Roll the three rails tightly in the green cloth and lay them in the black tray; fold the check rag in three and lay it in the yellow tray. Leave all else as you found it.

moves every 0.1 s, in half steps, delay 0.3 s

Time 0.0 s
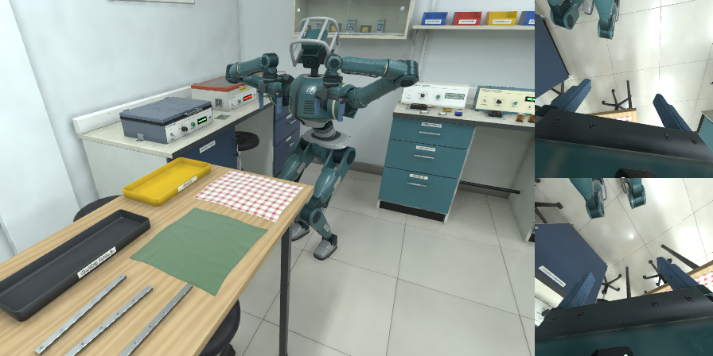C528 R501597607501600500566500425110e457563663 L562594564499600500567501425110e636550567

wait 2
B500502499
B500503498
B500505498
B501507497
B501508496
B501510496
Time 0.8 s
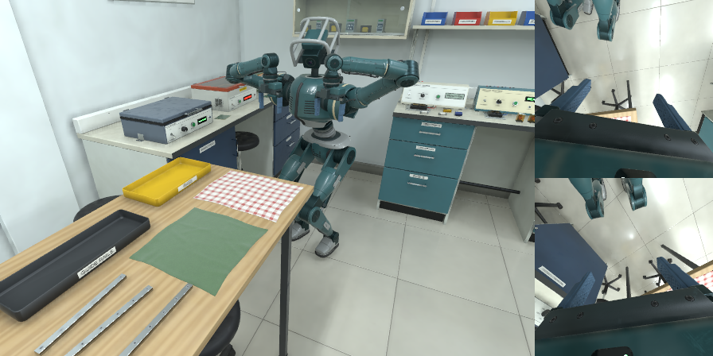C528 R502597606501600500566499425110e458563663 L562594563499600500566501425110e636550566

B501511495
B501513494
B501514494
B501516493
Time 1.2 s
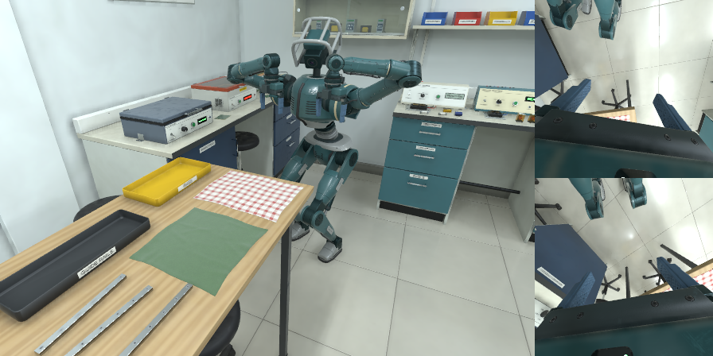C528 R503597603501600500565500424110e460563661 L563594559499600500565501424110e638550562

B501517492
B501519491
B501520491
B502522491
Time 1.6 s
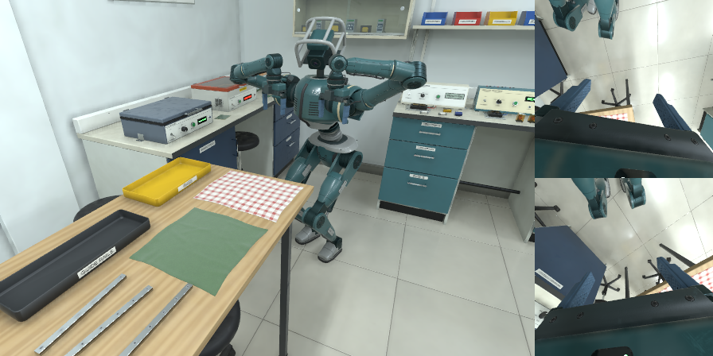C528 R506597599501600500563500422110e464563658 L565594554499600500563501423110e640550555

B502523490
B502524489
B502525488
B502527488
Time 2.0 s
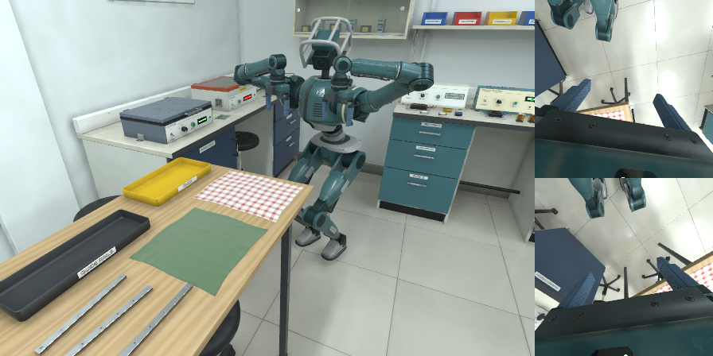C528 R510597594501600500561500421110e470563653 L567594547499600500561501421110e642550545

B502528487
B502529487
B502530486
B503531486
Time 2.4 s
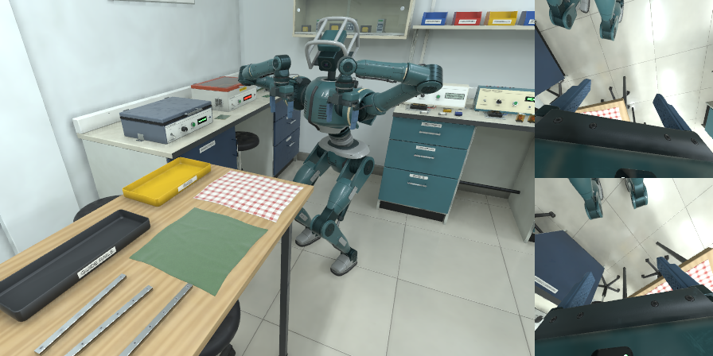C528 R514597587501600500558500418110e477563647 L570594537499600500558501419110e644550533

B503532486
B503534485
B502535484
B502535484
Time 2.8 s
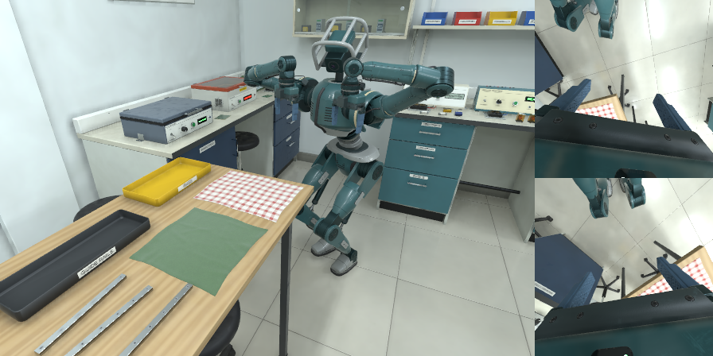C528 R519597578501600500554499416110e484563640 L572594526499600500555501416110e647550518

B503535484
B503536484
B503537484
B503538483
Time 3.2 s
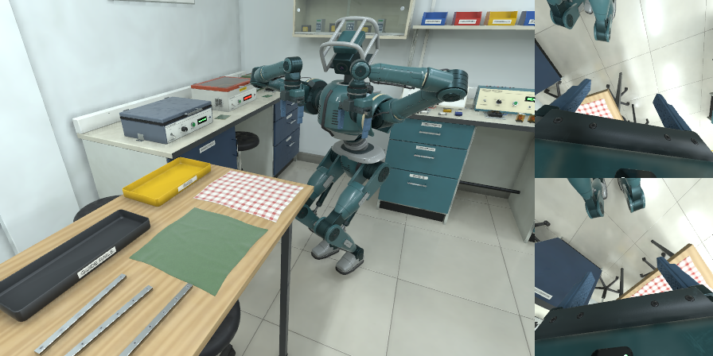C528 R524596568501600500550499413110e492563631 L575594514499600500550501414110e649550502

B503538483
B503539482
B504539482
B504539482
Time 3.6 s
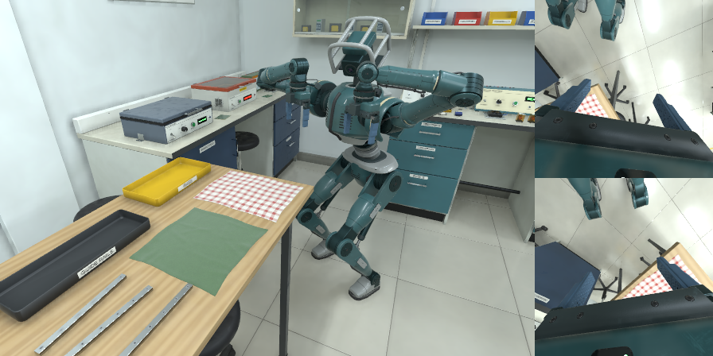C528 R529597556501600500545500411110e500563622 L577594500499600500546501411110e650550484

B503539482
B503540482
B503540482
B503540482
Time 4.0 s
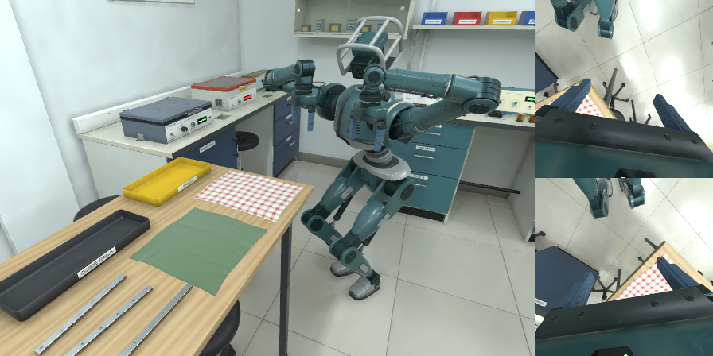C528 R533597544501600500540500408110e508563611 L578594485499600500541501409110e650550466

B503540482
B504541482
B504540482
B503540482
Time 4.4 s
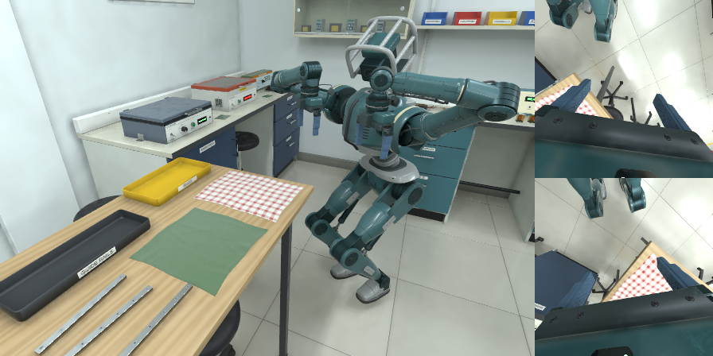C528 R537597531501600500534500406110e516563600 L578594468499600500535501406110e649550447

B503539482
B503539482
B503539483
B503539483
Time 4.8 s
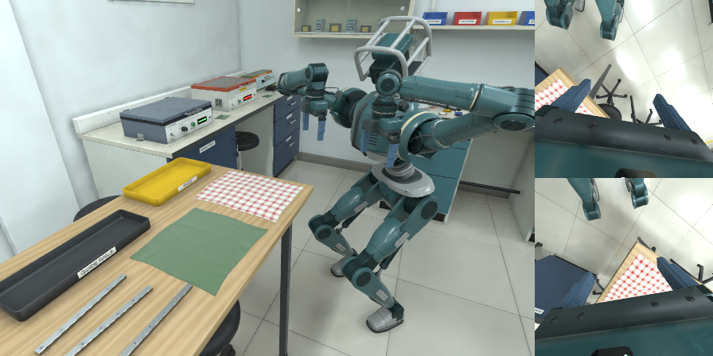C528 R540596518500600500529500404110e523563589 L578594454499600500530501405110e647550428

B503538483
B503537483
B503537483
B503536484
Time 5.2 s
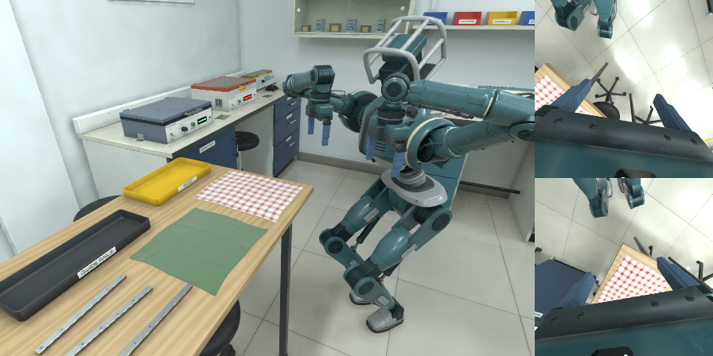C528 R543597506501600500524500403110e529563577 L576594439499600501525501403110e644550410

B503536484
B503535484
B503534485
B503533485
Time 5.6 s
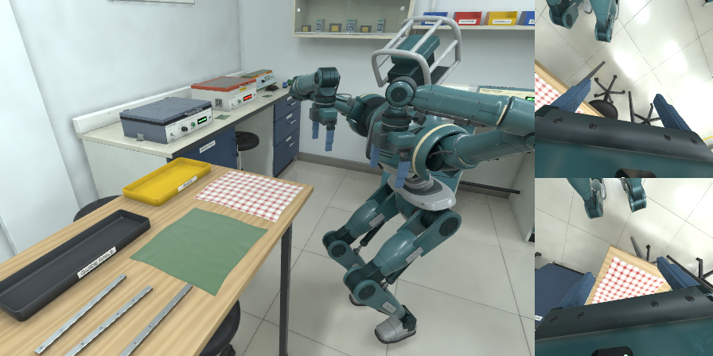C528 R544597494500600500519500402110e534563566 L574594426499600501520501402110e641550393

B502532485
B502531486
B502530487
B503528487
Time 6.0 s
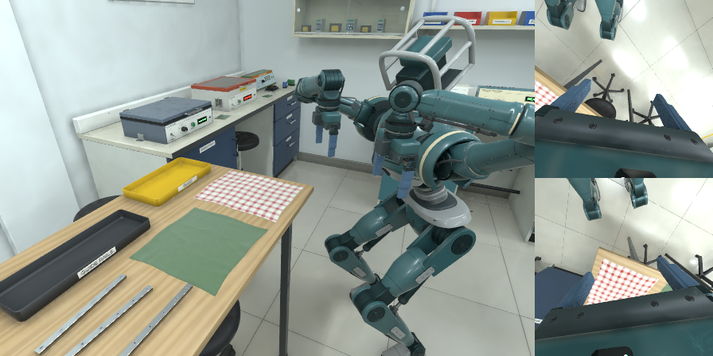C528 R545597483500600500514500401110e538563556 L572594414499600501515501401110e637550378

B502527487
B502526488
B502525489
B502524490
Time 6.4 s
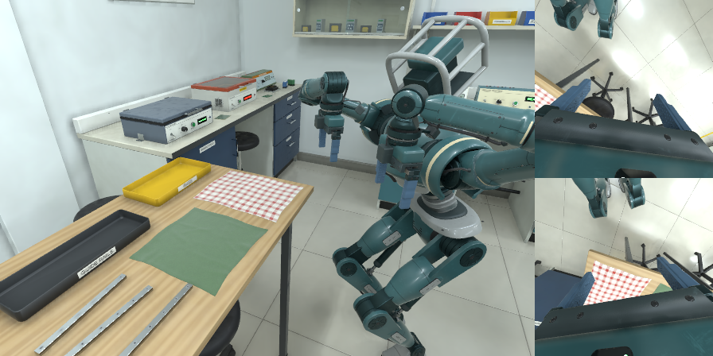C528 R545597475501600500510500401110e541563547 L569594404499600501511501401110e633550365

B502523490
B502522490
B501520491
B501518492
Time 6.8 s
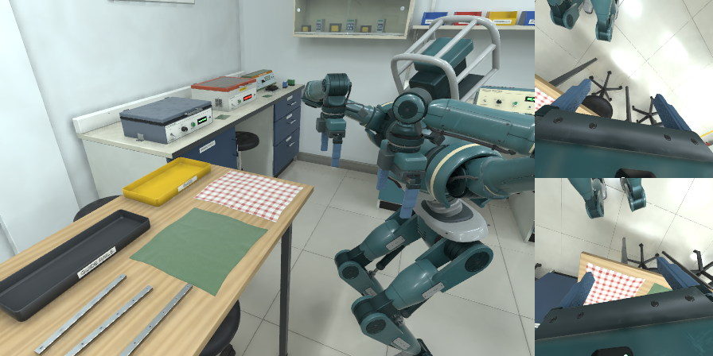C528 R545597467500600500507500400110e544563539 L567594396499600501508501400110e629550354

B501517492
B501515493
B501514494
B501512494
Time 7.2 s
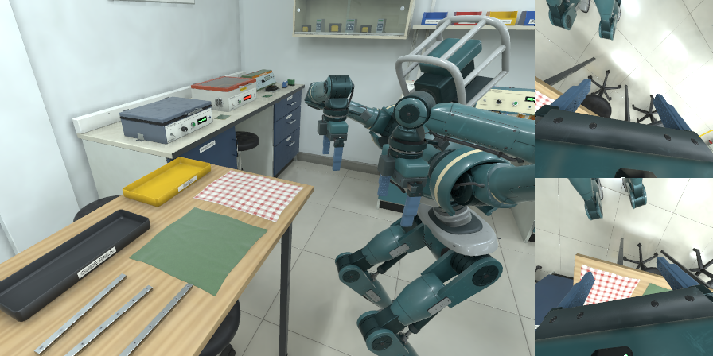C528 R545597461500600500505500400110e545563533 L565594389499600501505501400110e626550346

B501511495
B501509496
B500508497
B500506497
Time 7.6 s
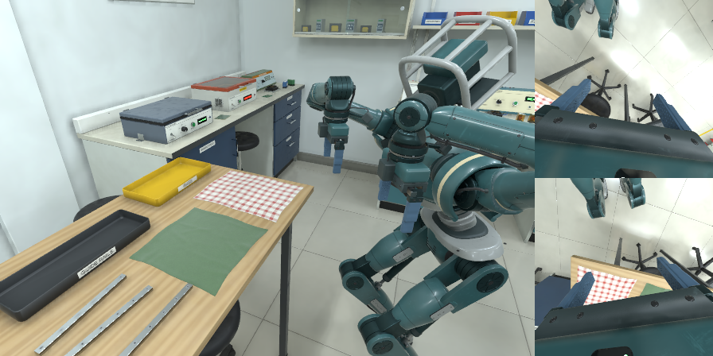C528 R544597457500600500503500400110e546563529 L564594385499600501504501400110e623550341

B500505498
hold
B500501499
B501501499
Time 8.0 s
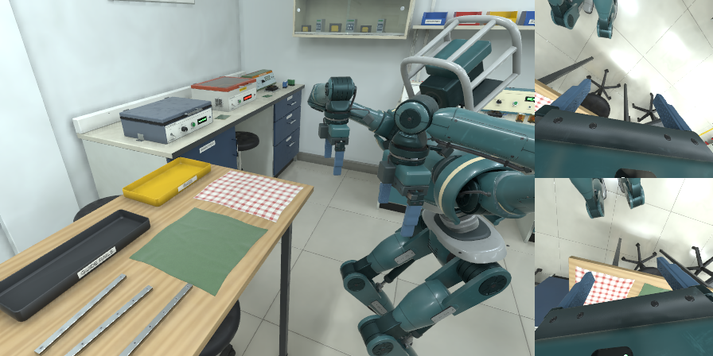C528 R545597455500600500502500400110e547563527 L563594383499600501503501400110e622550338

B502504497
B504507495
B505511494
B507514492
